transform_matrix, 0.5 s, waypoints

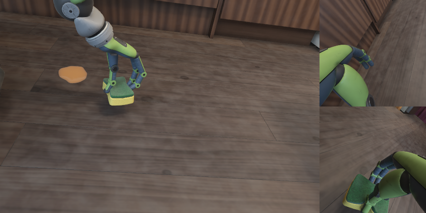R 523 -276 74, 0 -1 -100, 92 -40 0, 46, tips 15 9 146, 23 70 144, 6 71 144. L 713 1 280, 0 0 -100, -100 0 0, 118, tips 15 27 141, 23 -110 144, 6 -110 144. Camera 117 -732 452, 65 49 -58, 67 -73 13
right matrix: 0.401 0.916 0.000 0.523 0.916 -0.401 -0.006 -0.276 -0.005 0.002 -1.000 0.074; gripper: 0.046; thumb: 0.015 0.009 0.146; index: 0.023 0.070 0.144; middle: 0.006 0.071 0.144
left matrix: 0.000 -1.000 -0.002 0.713 -1.000 0.000 0.002 0.001 -0.002 0.002 -1.000 0.280; gripper: 0.118; thumb: 0.015 0.027 0.141; index: 0.023 -0.110 0.144; middle: 0.006 -0.110 0.144

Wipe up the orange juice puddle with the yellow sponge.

right matrix: 0.390 0.921 0.000 0.550 0.921 -0.390 -0.004 -0.142 -0.004 0.001 -1.000 0.069; gripper: 0.032; thumb: 0.015 0.013 0.147; index: 0.023 0.068 0.144; middle: 0.006 0.068 0.143
left matrix: 0.001 -1.000 -0.002 0.712 -1.000 -0.001 0.001 0.001 -0.001 0.002 -1.000 0.280
